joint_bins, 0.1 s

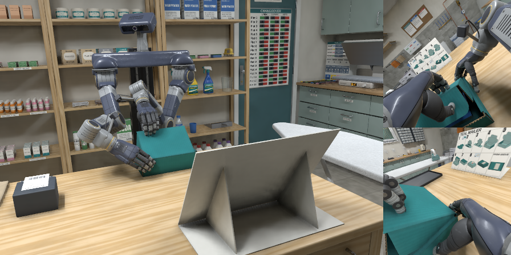R joints 0 58 29 40 30 -100 -32, 601 -113 920, -44 54 -72, 80 60 -4, 91, tips 15 -6 125, 20 102 125, 4 99 126, -12 100 121, -27 98 105. L joints -54 41 9 92 -44 -89 32, 511 -80 1007, 28 2 -96, -96 -7 -28, 36, tips 16 -27 123, 21 -77 125, 4 -78 125, -13 -80 122, -27 -82 109. Torso joints 578. Base. Camera 1783 -248 1347, -93 27 -25, 29 96 -3

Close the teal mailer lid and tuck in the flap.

127 127 128 130 128 127 129 238 128 128 128 128 128 128 128 128 128 128 128 128 128 128 128 127 119 124 131 122 137 136 110 127 136 130 128 125 129 128 126 128 128 129 128 128 130 128 128 128 128 128
